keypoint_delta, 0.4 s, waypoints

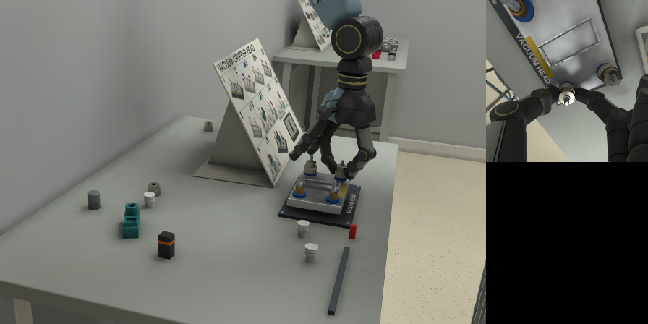R 236 425 1119, 0 100 0, -70 0 72, 19, tips 0 -23 175, 30 111 168, 0 20 177, -30 111 168. Base. Camera 488, 2 35 93, 100 -5 0

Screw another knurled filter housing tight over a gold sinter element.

R501499500472500505527500497t500527488i500498501m500463480r500499501 B500500500
